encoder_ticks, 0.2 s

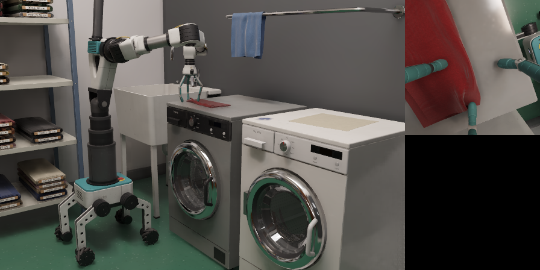R joints 120 56 -121 110 -81 76 105, 474 -228 871, -1 0 -100, -56 83 1, 92, tips 0 -52 200, 46 26 200, -45 26 200. Torso joints 277. Base. Camera -953 -2277 1242, 58 78 -23, 80 -60 0
3413,2686,668,3297,1131,2917,3239,92,0,-52,200,46,26,200,-45,26,200,277,0,0,2048

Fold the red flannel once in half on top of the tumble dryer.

3400,2676,679,3266,1140,2930,3089,92,0,-52,200,46,26,200,-45,26,200,277,0,0,2048
